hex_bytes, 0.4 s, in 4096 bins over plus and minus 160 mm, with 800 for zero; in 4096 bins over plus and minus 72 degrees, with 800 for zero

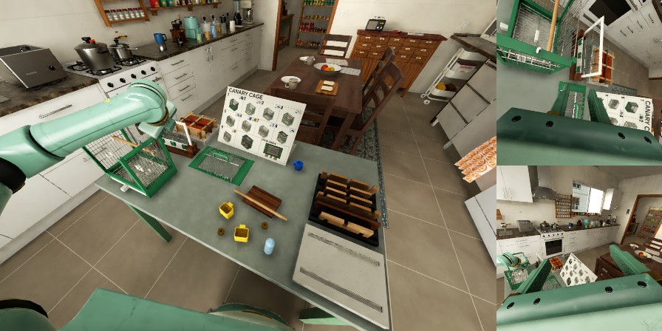R 257 -66 289, -44 7 90, 84 -32 44, 110. L -287 328 490, -27 74 61, 45 -47 76, 34. Base. Head 10 47. Camera 615, 0 73 69, 100 0 0

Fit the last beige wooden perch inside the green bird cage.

80080080080080080000027A75178085A7E5851B88800800800800800
